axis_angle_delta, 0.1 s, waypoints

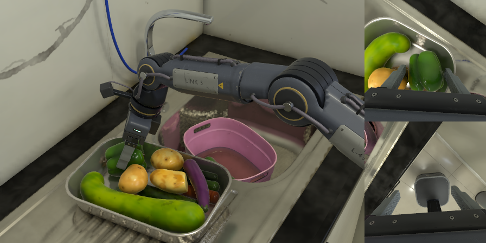R 441 61 1036, 0 0 -100, 0 -100 0, 110. L 555 693 917, 10 37 -92, 97 -26 0, 83. Camera -351 743 1652, 79 -16 -59, -21 -98 -2

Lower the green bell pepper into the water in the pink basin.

right position: 0.0 0.0 0.0; rotation: 0.75 -0.66 -0.05 0.1
left position: 0.2 1.0 -2.5; rotation: -0.26 0.15 0.95 0.5
